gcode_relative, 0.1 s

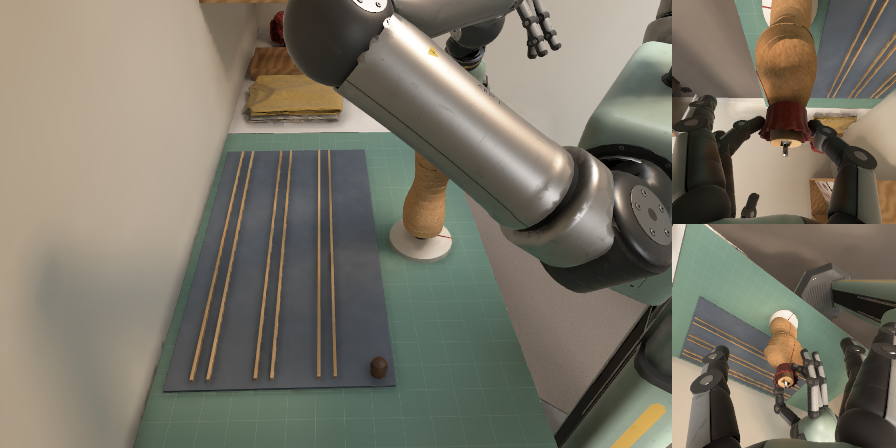R 368 -199 1255, -2 0 -100, -98 22 2, 126, tips 0 -76 145, 23 102 130, 0 74 147, -23 102 129. L 399 -66 1163, 30 -45 -84, 84 54 0, 47, tips 0 36 145, 23 -81 144, 0 -29 147, -23 -78 145. Base. Camera 85 694 1575, 45 -59 -67, -80 -60 0

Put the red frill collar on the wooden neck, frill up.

T2 G91 G1 X-0.1 Y-0.2 Z0.6 A0.0 B0.0 C0.0 S48.8
T2 M100 (thumb) 0.0 1.5 0.1
T2 M100 (middle) 0.0 -1.4 0.2
